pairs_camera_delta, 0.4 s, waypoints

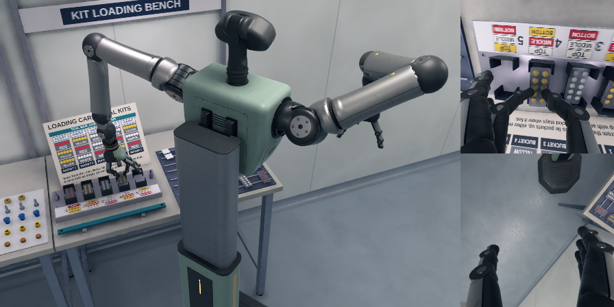R 480 -59 1606, -1 80 60, -83 -34 44, 126, tips 0 -75 145, 23 74 147, 0 74 147, -23 74 147. L -480 87 1921, 10 77 63, -92 31 -23, 10, tips 0 15 145, 23 -78 145, 0 -12 147, -23 -83 143. Base. Camera 1312, 1 -80 -60

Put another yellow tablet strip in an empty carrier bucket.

R: position x=+0 y=+0 z=+0 rotation rx=+0.1 ry=+0.0 rz=+0.0 | L: position x=+0 y=+7 z=+3 rotation rx=-0.3 ry=+0.0 rz=+0.0 grip=-10 thumb thumb_x=+0 thumb_y=-14 thumb_z=-6 index index_x=+0 index_y=+0 index_z=+0 middle middle_x=+0 middle_y=+22 middle_z=-12 ring ring_x=+0 ring_y=-4 ring_z=-3 | base forward=+0 left=+0 turn_left=+0.0
